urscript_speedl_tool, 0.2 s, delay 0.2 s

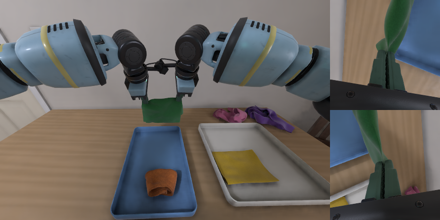R 57 195 408, -6 90 44, -2 -44 90, 2. L -81 205 405, 5 90 44, 1 44 -90, 2. Base. Head 0 32. Camera 1176, 0 53 85, 100 0 0

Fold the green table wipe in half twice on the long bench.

speedl(in_tool([0.000, 0.000, 0.000, 0.00, 0.00, 0.00]), a=5) # right
rq_move(253) # right
speedl(in_tool([0.000, 0.000, 0.000, 0.00, 0.00, 0.00]), a=5) # left
rq_move(254) # left
set_base([-0.007, 0.173, 0.00])
set_head([0.00, 0.00])
